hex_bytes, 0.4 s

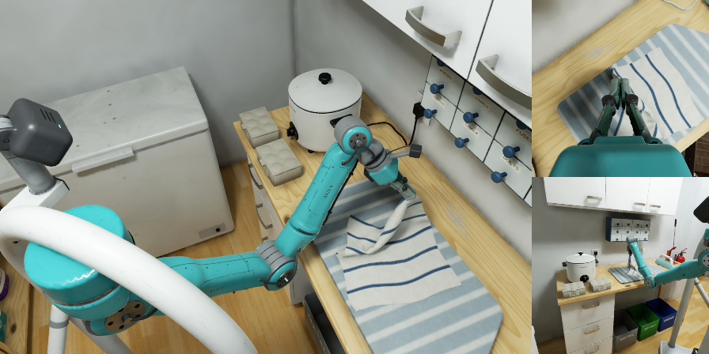R 291 817 668, 63 76 -17, -25 0 -97, 1. Camera 1907, -7 73 68, 100 9 0

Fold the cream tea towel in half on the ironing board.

92EA5DA127F573380CFFF
